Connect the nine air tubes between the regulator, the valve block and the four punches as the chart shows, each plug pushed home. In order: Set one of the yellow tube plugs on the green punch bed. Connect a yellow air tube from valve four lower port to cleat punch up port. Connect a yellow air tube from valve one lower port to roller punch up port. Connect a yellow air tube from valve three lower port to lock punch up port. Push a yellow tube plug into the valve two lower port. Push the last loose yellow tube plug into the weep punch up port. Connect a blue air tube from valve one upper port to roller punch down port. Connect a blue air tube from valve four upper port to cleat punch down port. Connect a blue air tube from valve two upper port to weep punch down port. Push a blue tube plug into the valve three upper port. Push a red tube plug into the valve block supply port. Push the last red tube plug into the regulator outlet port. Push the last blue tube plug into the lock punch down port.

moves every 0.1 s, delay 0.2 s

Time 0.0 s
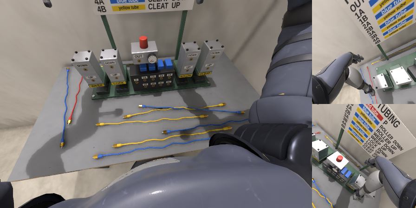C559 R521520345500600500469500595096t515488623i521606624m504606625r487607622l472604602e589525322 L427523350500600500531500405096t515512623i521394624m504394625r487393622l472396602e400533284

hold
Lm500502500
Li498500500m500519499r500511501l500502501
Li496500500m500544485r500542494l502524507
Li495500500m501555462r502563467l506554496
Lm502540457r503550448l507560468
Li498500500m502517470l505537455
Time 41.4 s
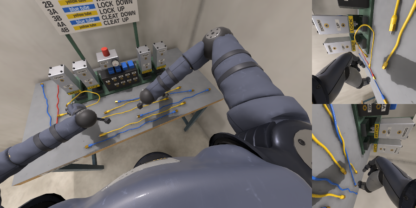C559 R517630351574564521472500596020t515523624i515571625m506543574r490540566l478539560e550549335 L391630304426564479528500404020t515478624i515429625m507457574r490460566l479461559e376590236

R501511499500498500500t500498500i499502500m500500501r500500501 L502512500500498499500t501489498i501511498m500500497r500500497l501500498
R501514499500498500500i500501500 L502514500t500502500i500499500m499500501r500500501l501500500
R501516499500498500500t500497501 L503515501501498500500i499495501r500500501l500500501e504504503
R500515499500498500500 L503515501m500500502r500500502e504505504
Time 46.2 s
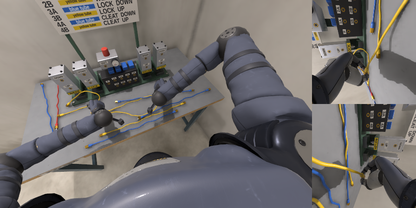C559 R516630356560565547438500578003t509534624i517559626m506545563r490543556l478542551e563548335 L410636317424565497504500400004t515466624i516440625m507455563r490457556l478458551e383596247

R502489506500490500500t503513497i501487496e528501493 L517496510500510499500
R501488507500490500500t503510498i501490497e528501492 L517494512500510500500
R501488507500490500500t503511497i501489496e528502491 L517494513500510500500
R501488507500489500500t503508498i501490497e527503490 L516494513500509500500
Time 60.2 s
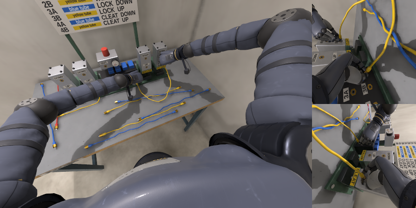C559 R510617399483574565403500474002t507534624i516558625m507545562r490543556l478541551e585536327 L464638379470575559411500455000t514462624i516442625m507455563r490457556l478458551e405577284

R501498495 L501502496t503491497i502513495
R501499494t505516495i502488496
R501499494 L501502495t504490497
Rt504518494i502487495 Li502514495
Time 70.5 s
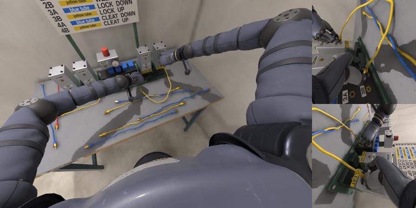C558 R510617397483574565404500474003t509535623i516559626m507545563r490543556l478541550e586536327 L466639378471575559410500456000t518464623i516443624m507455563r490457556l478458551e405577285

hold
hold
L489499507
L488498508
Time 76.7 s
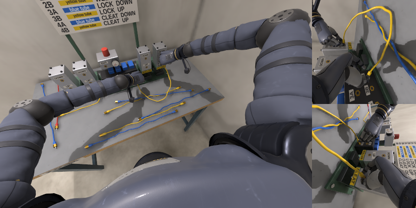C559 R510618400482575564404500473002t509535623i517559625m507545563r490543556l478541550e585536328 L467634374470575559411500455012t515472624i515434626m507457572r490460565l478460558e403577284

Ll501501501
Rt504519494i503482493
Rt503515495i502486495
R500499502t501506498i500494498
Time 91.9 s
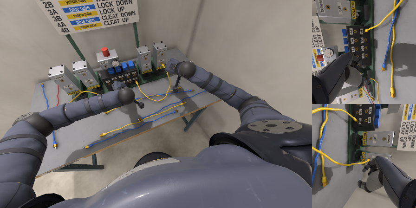C559 R529615380538570561414502552018t515524624i515570626m506544574r490540566l479539560e601596303 L440626340427568507488497401018t515476625i516430626m507457574r490460566l479461560e400586277

R511495492500491510500e522496477 L496502496500496501500
R511495492500490511500e522493476 L496503496500495501500
R510496492500490511500e522491477 L495502496500495500500
R510496492500490511500e521488478 L495500497501495500500
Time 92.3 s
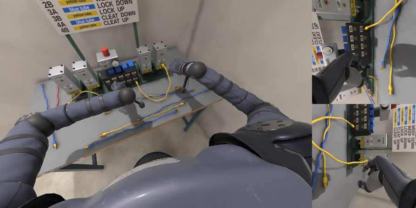C559 R532614377523573564409492542018t515524624i515570626m506544574r490540566l479539560e609595294 L439627339427568503493497400018t515476625i516430626m507457574r490460566l479461560e400586277

R510496492499489510500e520484480 L495501496500495501500
R510495492499489510500e522473485 L496501496500495501500
R510496492500490511500e525460490 L497501496500495501500
R510497492500490511500e523452495 L497501497500496500500
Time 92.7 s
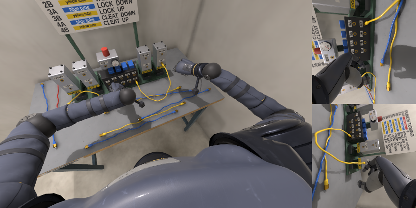C559 R536612373500576565406477527018t515524624i515570626m506544574r490540566l479539560e618590285 L437627337426568498501497400018t515476625i516430626m507457574r490460566l479461560e401587277

R509498493499491509500e515461497 L497500498500496500500
R507498496499494507500 L497501498500496500500
R505498496499495507500 L497501498500497500500
R506498494499493508500e496529482 L496501497500496501500
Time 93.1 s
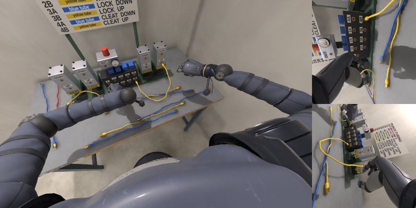C559 R539610370479574564408463513018t515524624i515570626m506544574r490540566l479539560e627572282 L435627336426567493507498400018t515476625i516430626m507457574r490460566l479461560e402588277

R508498494500493508500e493535481 L496501496500495501500
R506501497500499504500e499512490 L497501496500496501500
R501506500499507498500e507478504 L497501496501496500500
R496507502499511494500 L496501497501495500500e500495503
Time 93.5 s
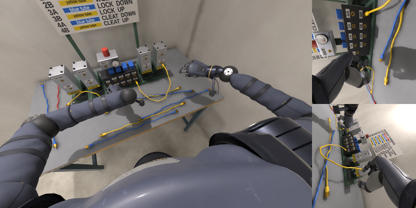C559 R542609368465572560412453505018t515524624i515570626m506544574r490540566l479539560e626582275 L434628334426567488514498401018t515476625i516430626m507457574r490460566l479461560e402589277

R496506501500509495500 L495502497500495501500e499489507
R500502500e502462515 L496501499e499491505
R502500499500501500500e500483506 L499500500500499500500e500496502
Re500493503
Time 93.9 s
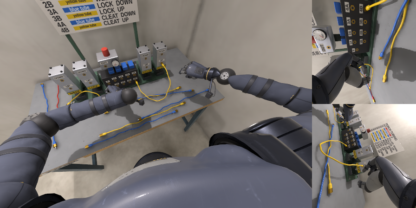C559 R542612368477574563411458516018t515524624i515570626m506544574r490540566l479539560e629564281 L432629332427566484520499402018t515476625i516430626m507457574r490460566l479461560e402587278

R500500500500500500500e500496502
Re499497502
hold
hold
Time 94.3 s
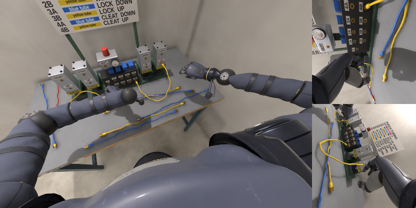C559 R542612368478574564411458518018t515524624i515570626m506544574r490540566l479539560e629559283 L432628332427566483521499402018t515476625i516430626m507457574r490460566l479461560e402586279

Re500499500
Re500498500
Re500496501
Re500495501
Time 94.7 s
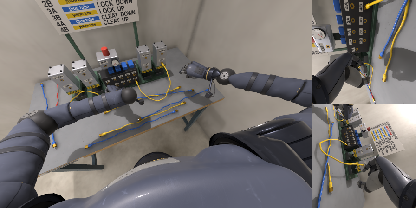C559 R542612368478574564411458518018t515524624i515570626m506544574r490540566l479539560e629559283 L432628332427566483521499402018t515476625i516430626m507457574r490460566l479461560e402586278

Re500495502
Re500495502
Re500494502
R499502500500503498500 L499500499500499500500e500494502
R497507502499510495500e497501507 L497501498500497500500e500485506
R498512504499517491500e495512508 L496502497500495500500e499481509
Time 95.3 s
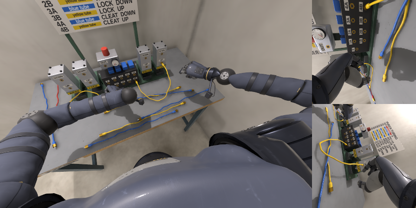C559 R542612368478574563411458518018t515524624i515570626m506544574r490540566l479539560e629559283 L432628332427566483521498402018t515476625i516430626m507457574r490460566l479461560e402586278

R500523502496521487500 L495502496500495500500e500483509
R501528500493523483500 L495501497500495500500e500484507
R499529496491520482500 L496500497500495500500e502484507
R497520496494515487500 L496501496500495501500e502485507
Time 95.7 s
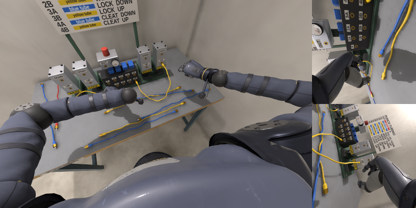C559 R541612372490572569414459531018t515524624i515570626m506544574r490540566l479539560e628561285 L430629331428566478528499404018t515476625i516430626m507457574r490460566l479461560e402579282

R497511501499514491500 L496500496500495501500e502487506
R497509503499513492500 L496500496500495500500e502489505
R497509504499513493500 L496500497500495500500e501490504
R497509504499513493500 L495501497500495501500e502491504
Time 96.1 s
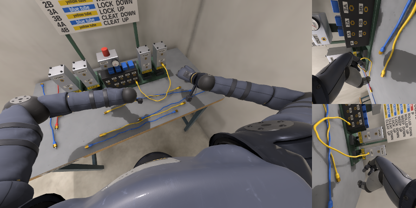C559 R541621371521576562419478554018t515524624i515570626m506544574r490540566l479539560e623574290 L428630329429565473535499406018t515476625i516430626m507457574r490460566l479461560e403573284

R497510503499513493500 L495501496500495501500e502492503
R497509504500514493500 L495501496500495500500e502492503
R497509503500514493500 L496501496500495500500e501494503
R497509503499513492500 L496501497500495500500e502495502
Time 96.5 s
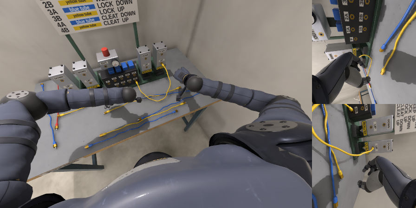C559 R541625372540574554429487569018t515524624i515570626m506544574r490540566l479539560e614586296 L426631327431565468542500409018t515476625i516430626m507457574r490460566l479461560e403569286

R497510504499513492500 L495501497500495500500e502494502
R497509504499513493500 L496502497500495500500e502495502
R497509502499511494500 L497502496500496501500e502497502
R498506503500509495500 L497501497500497501500e501496502
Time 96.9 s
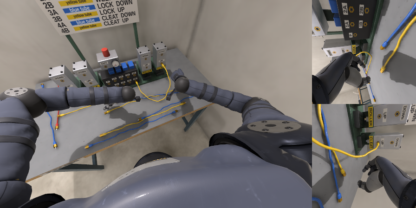C559 R540630373558569544444495582018t515524624i515570626m506544574r490540566l479539560e602596301 L424631325434565463549500413018t515476625i516430626m507457574r490460566l479461560e404566287

R498506502500507496500 L497501498500497500500e501495502
R499504502499505497500 Le501496501
L499500500
R500500500
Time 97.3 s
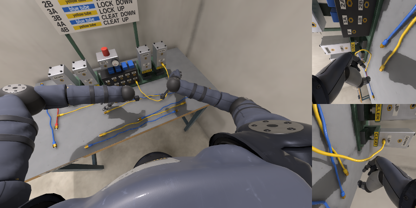C559 R540632374568565535454499589018t515524624i515570626m506544574r490540566l479539560e593601305 L423631324435564459553500415018t515476625i516430626m507457574r490460566l479461560e404564288

hold
hold
R500503499 L500503500e502498502
R500507499 L501506500e504497503
R500510499 L502509501500501500500e506499503
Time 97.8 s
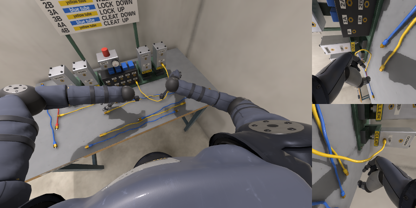C559 R540632374569564534456500590018t515524624i515570626m506544574r490540566l479539560e592601305 L423632324435564459553500415018t515476625i516430626m507457574r490460566l479461560e405564288

R499512500 L502511501e506500503
R499515500501501500500 L501515500500501500500e505505502
R499516500 L501516501500502500500e504508501
R500516500 L501517501e505509501
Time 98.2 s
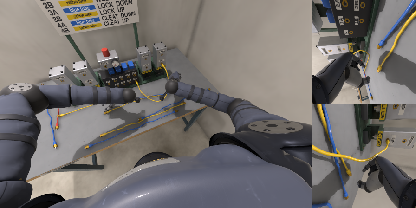C559 R540637374569564534456500590018t515524624i515570626m506544574r490540566l479539560e592603304 L424636325435564460552500415018t515476625i516430626m507457574r490460566l479461560e407564289

R500516500 L501518500e504511500
R500515499 L501516500e503513498
R500514499 L500514500e501513497
R500511499 L500511499500501499500
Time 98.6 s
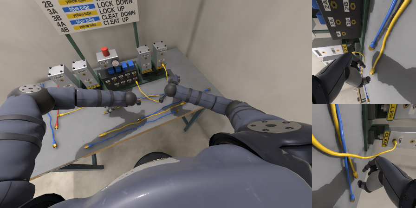C559 R540643374569564534456499590018t515524624i515570626m506544574r490540566l479539560e590605303 L424643325434564461551500414018t515476625i516430626m507457574r490460566l479461560e409567290

R500508499 L500508499
L500503500
R501501500
Ri499501499
